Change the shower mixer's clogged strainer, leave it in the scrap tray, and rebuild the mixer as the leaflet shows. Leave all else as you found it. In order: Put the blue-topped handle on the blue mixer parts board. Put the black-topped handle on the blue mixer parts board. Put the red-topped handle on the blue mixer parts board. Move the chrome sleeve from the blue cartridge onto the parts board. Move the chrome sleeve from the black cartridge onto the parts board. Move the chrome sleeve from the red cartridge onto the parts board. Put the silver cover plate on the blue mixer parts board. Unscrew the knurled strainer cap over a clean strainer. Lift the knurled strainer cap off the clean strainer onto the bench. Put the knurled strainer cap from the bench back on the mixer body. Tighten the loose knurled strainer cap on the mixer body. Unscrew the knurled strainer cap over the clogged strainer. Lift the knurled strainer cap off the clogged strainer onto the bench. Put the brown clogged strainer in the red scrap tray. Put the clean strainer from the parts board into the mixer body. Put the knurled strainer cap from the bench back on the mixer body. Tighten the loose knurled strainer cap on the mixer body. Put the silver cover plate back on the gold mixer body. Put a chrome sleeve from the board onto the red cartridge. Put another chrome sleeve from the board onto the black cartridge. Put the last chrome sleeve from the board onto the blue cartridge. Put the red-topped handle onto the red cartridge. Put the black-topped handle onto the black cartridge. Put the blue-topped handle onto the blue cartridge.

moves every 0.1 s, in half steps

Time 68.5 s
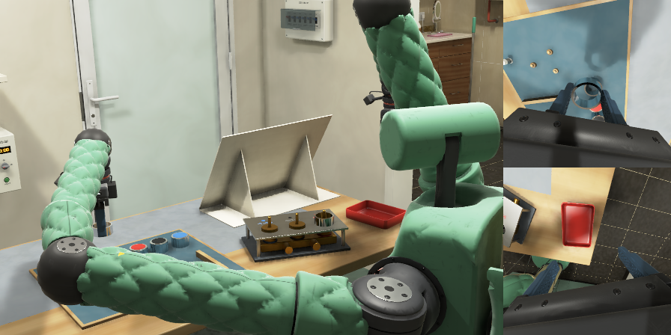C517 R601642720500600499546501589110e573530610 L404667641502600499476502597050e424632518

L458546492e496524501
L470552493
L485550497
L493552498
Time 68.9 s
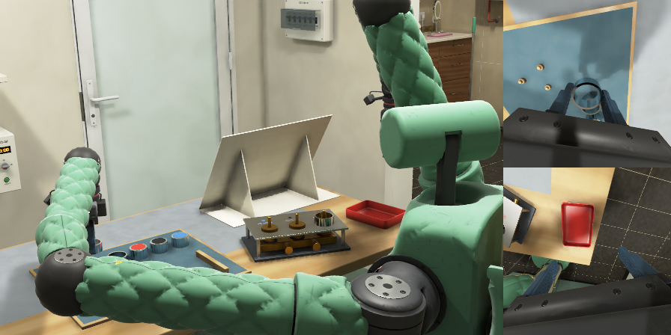C517 R601642720500600499546501589110e573529611 L397679640502600499476502597050e423637517

L499542498
L502538499
L504532499
L504526499e499514506
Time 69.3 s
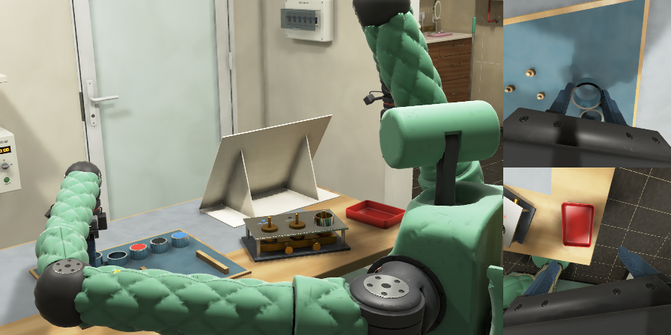C517 R601642720500600499546501589110e573529610 L397687639501600499476502597050e422642516

L504518499
L503512500
L503508500
L503506500
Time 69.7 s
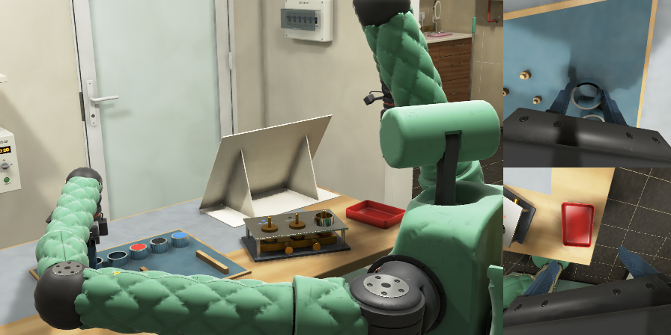C517 R601642720500600499546501589110e573529611 L397690639501600499476502597050e422643516

hold
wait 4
L504496502
hold
hold
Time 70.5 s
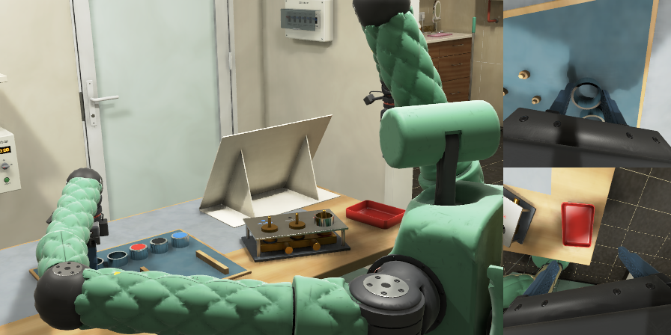C517 R601642720500600499546501589110e573529611 L398690640502600499476502597050e422643516

hold
L503498500500500500519
hold
hold
hold
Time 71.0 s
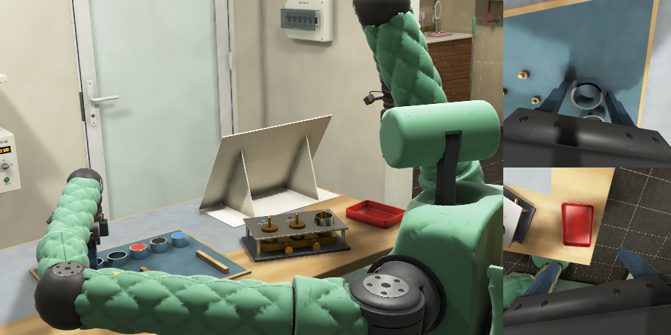C517 R601642720500600499546501589110e573529610 L398691640502600499476502597069e422643516

L503498500
hold
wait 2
L503484500
L503472500
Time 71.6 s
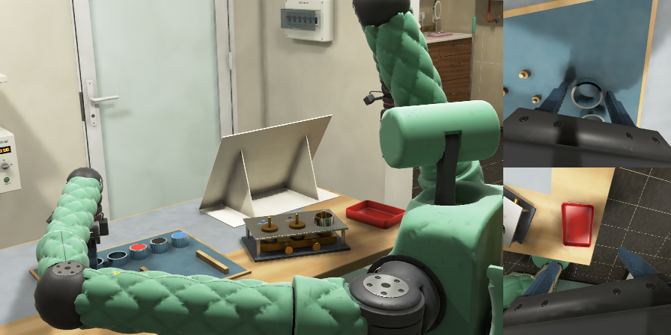C517 R601642720500600499546501589110e573529611 L398689640502600499476502597069e422643516

L503462500
L503458500
L503452500
L503448500
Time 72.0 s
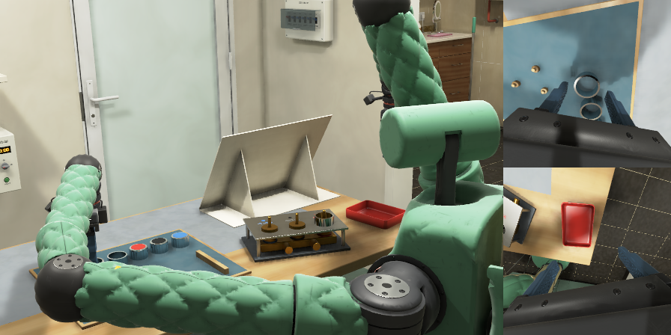C517 R601642720500600499546501589110e573529610 L398681640502600499476502597069e423640517

L510446500e505476514
L520444503
L531440504
L542444508
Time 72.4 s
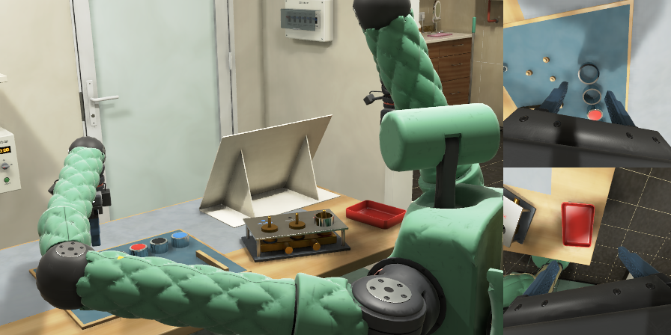C517 R601642720500600499546501589110e573531610 L402669640502600499476502597069e424634518

L555456513
L566468517
L575480518e503490523
L579486520
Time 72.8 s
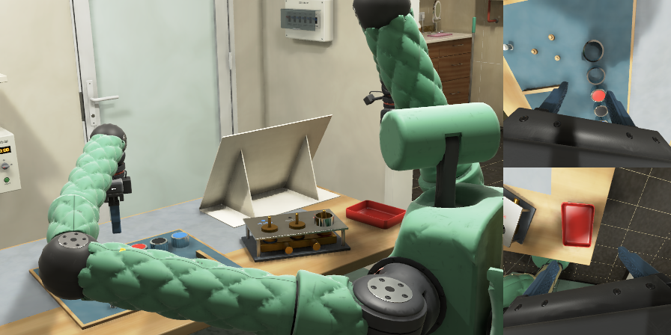C517 R601642720500600499546501589110e573530610 L416664644501600499476502597069e424631520

L583488520
L587490519
L591488521
L591488521e506492534
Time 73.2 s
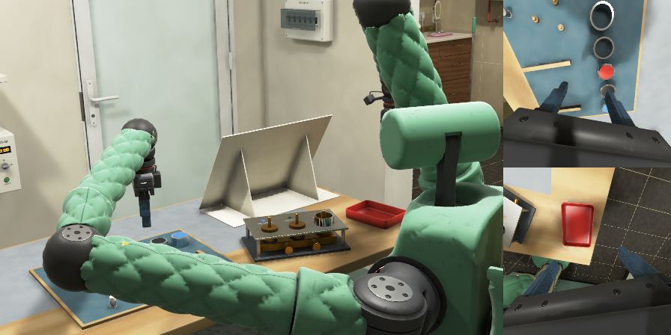C517 R601642720500600499546501589110e573530610 L433662648501600499476502597069e425629524

L591488521
L591488521
L593488519
L593488519
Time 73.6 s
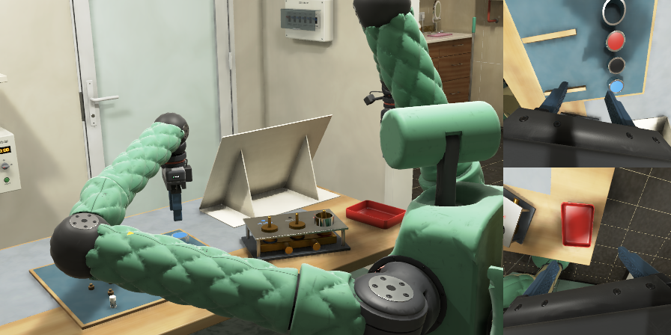C517 R601642720500600499546501589110e573530610 L452660653501600499476502597069e427626531

L596486520e513486543
L593484519
L597484519
L599486520
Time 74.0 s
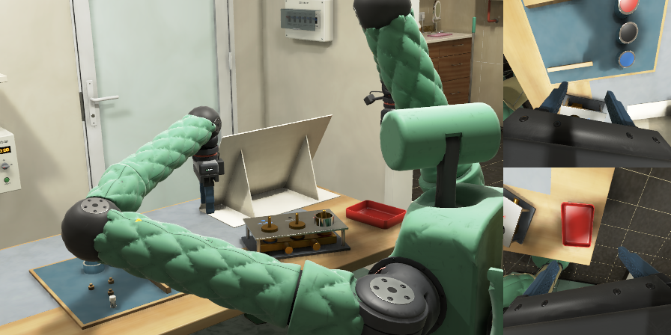C517 R601642720500600499546501589110e573531610 L472658657501600498476502597069e430622540

L596488520
L597488519
L599490517
L599490520e525484559
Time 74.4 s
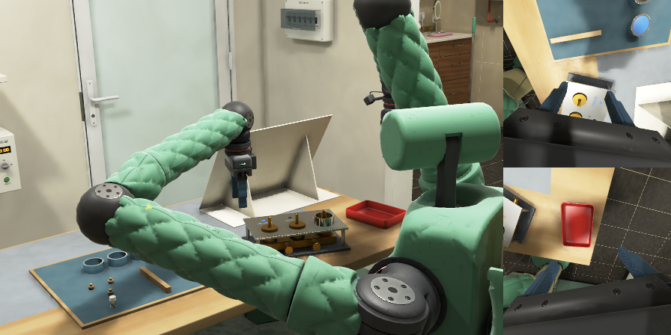C517 R601643720500600499546501589110e573531610 L492656661501600498476502597069e434619551

L595490518
L595488518
L589488520
L587486521
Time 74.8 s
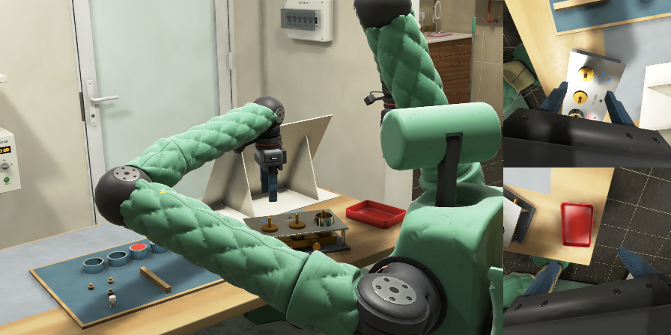C517 R601643720500600499546501589110e573530610 L512654666501600498476502597069e440614563

L587486519
L583486517
L581490514
L577494512
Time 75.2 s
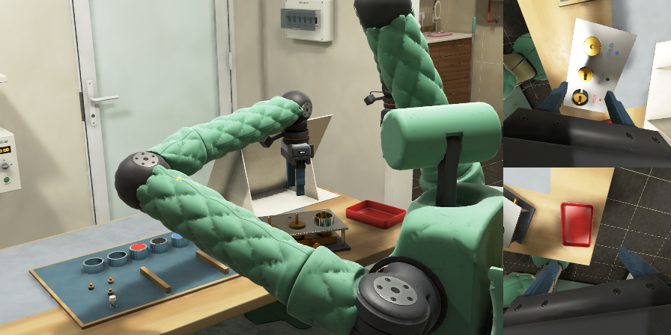C517 R601643720500600499546501589110e573530610 L529653670501600498476502597069e448610574

L575500513
L571506514
L561520511
L548534506e517510532
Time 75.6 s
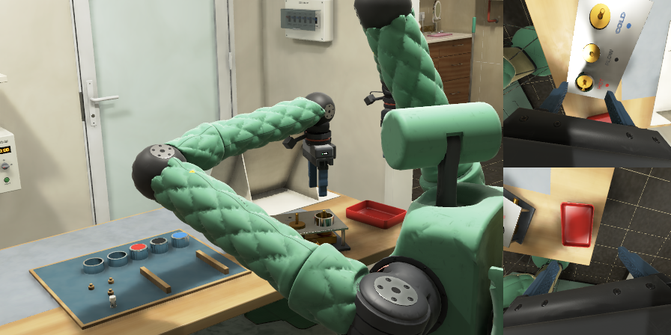C517 R601643720500600499546501589110e573530610 L543656673501600498476502597069e455609584

L531548501
L514552499
L506554498
L500548497
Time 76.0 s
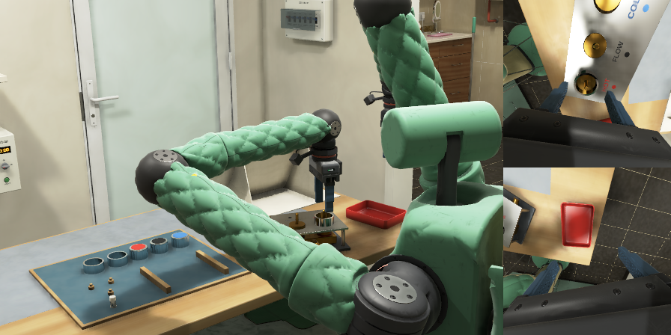C517 R601643720500600499546501589110e572530610 L545667674501600498476502597069e455613587

L500542497
L502536499
L502532499
L500526497
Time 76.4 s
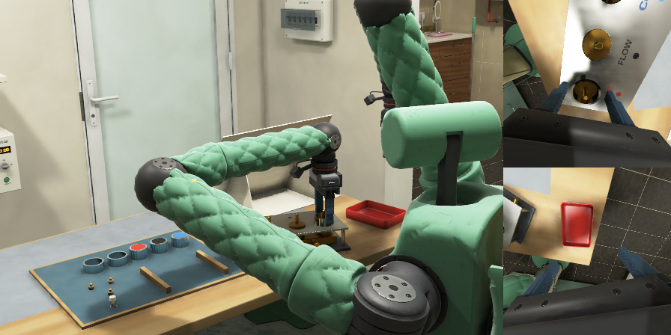C517 R601643720500600499546501589110e573530610 L545675674502600498476502597069e455618588

L499514498
hold
hold
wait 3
L499498496
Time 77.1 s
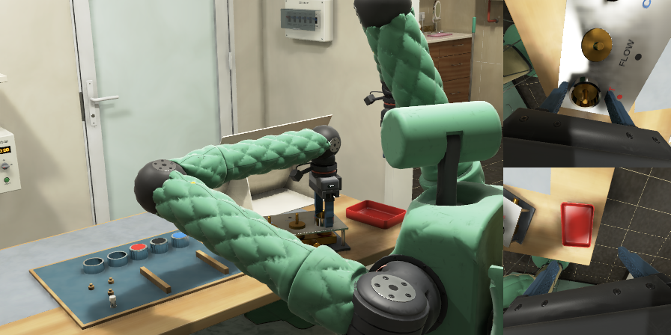C517 R601643720500600499546501589110e573530610 L545676674502600498476502597069e454619589

L498498494
hold
L500496497
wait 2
L502496496
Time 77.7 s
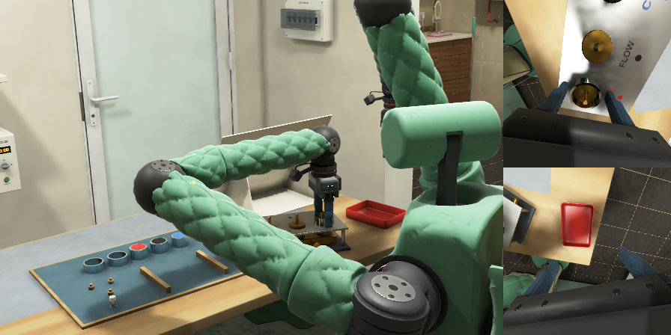C517 R601643720500600499546501589110e573530610 L545676673502600498476502597069e454619588

L503494498501500502460
L503494498501500502460
L502496496500500500460
L500498497500500500460
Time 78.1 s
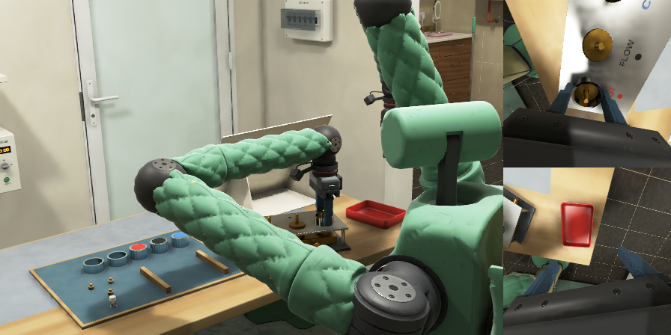C517 R601643720500600499546501589110e573530610 L545676673501600499476501597050e454618588

L500498497500500500490
L500498497500500500490
L500498497500500500490
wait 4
L500494497
L500492497
L500490497
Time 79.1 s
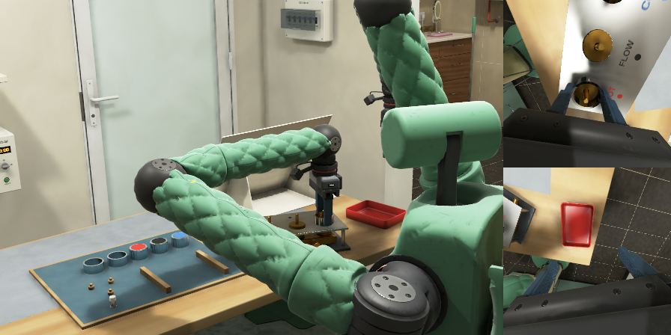C517 R601643720500600499546501589110e573530610 L545676673501600499476502597050e454618588

L502490496
L500486497
L500484497
L500480497
